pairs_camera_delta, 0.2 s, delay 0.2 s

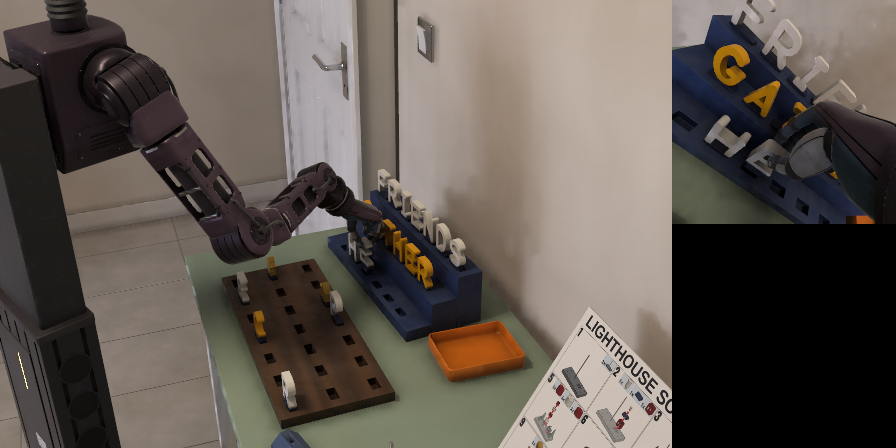R 62 37 1914, 9 86 50, 92 -26 29, 8, tips 14 29 104, 20 49 105, 5 50 104, -8 36 47, -18 35 42. Base. Camera 1063, -4 -87 -48

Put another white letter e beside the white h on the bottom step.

position x=-2 y=+1 z=+0 grip=-8 thumb thumb_x=+2 thumb_y=+21 thumb_z=-9 index index_x=-2 index_y=-11 index_z=-5 middle middle_x=-1 middle_y=-9 middle_z=-5 ring ring_x=+0 ring_y=-1 ring_z=+0 little little_x=+0 little_y=+0 little_z=+0 | base forward=+0 left=+0 turn_left=+0.0
